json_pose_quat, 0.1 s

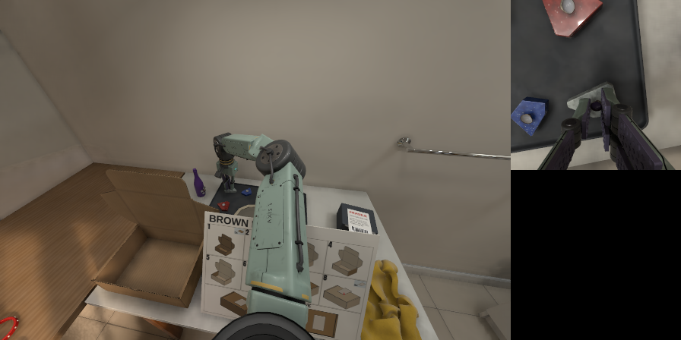R 850 203 778, 0 0 -100, 31 95 0, 12. Base. Camera 243 10 1360, 79 8 -61, 11 -99 0
{"arm": {"position": [0.850, 0.203, 0.778], "rotation": [0.003, 0.155, 0.988, -0.002], "gripper": 0.012}, "base": [0.000, 0.000, 0.000]}

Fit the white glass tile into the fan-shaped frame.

{"arm": {"position": [0.835, 0.184, 0.803], "rotation": [0.003, 0.190, 0.982, -0.002], "gripper": 0.009}}
